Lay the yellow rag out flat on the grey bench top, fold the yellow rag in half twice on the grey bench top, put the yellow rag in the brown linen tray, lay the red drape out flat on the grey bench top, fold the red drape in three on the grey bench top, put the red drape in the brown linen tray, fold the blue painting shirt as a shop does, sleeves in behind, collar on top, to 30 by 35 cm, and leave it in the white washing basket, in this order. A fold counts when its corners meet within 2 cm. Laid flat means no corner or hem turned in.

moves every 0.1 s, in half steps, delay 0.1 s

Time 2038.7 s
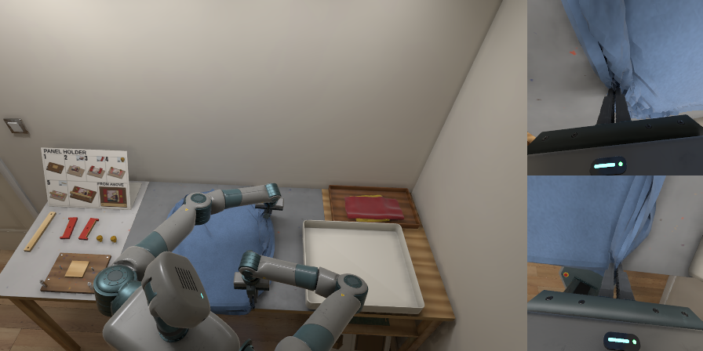C544 R494825407503600500600497494006e572756379 L509832521496595531400494505004e440747459

R500496494500500497500 L499462501500502492500
R498494493498500496500 L497452500499502489500
R497492494500500494500 L497450497498502487500
R494490495500500494500 L494452497498502487500
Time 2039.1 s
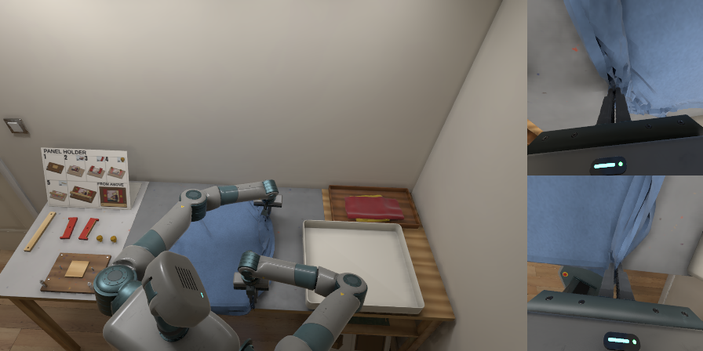C544 R494825406505600499600495494006e571756380 L509826522501595531400499506004e434744462

R491486498500500494500 L490454499498502487500
R490484496500500494500 L483458498499502486500
R489484498500500492500 L477460498499502486500
R487486496 L473460497499502486500
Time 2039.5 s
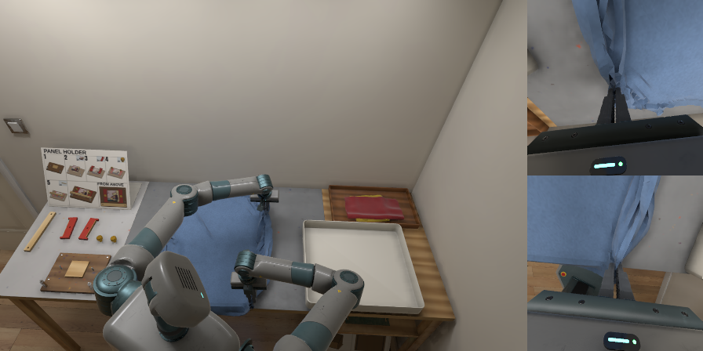C544 R493823406508600499599491494006e568754383 L506820522508595531400507507004e424741465

R484488497500500492500 L470462497498502487500
R484490497500500492500e476486524 L466466499499502489500
R484490497e474476528 L466470499499502489500
R483490498500500494500e474470528 L462472500501502490500
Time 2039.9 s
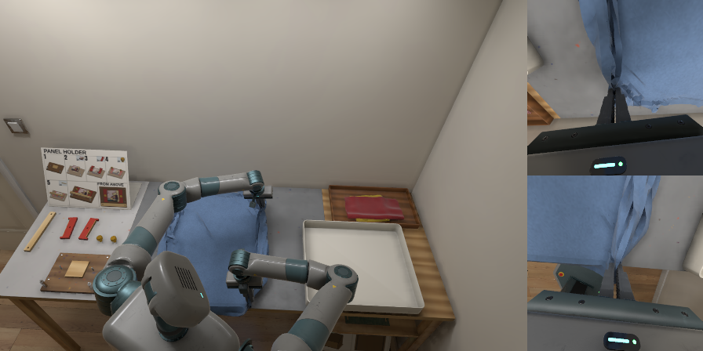C544 R491821406512599499599488494006e565753386 L502815522514594530401513508004e416740467

R484492497500500494500e474468528 L459476501501502490500
R481494497500500492500 L459480501501502490500
R481496497500500492500 L457488499501502490500
R477494498e467484524 L457494499502502489500
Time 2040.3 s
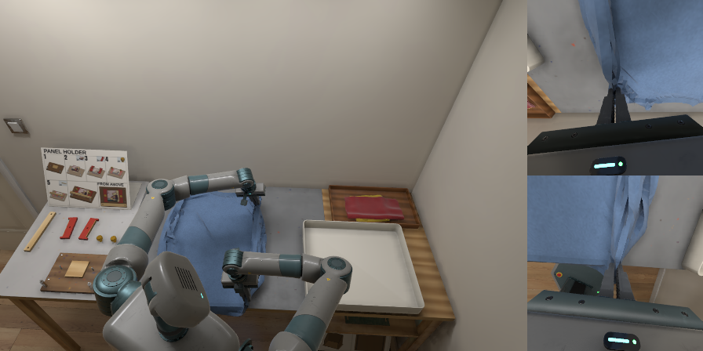C544 R487820406517599499598483494006e559748392 L495811523521593530402519509004e403739468

R477496498500500494500e467478524 L455498499502502489500
R477496498500500494500e463472526 L455502499502502489500
R477498498500500492500 L456504501501502490500
R476498497e462480524 L459504501501502490500
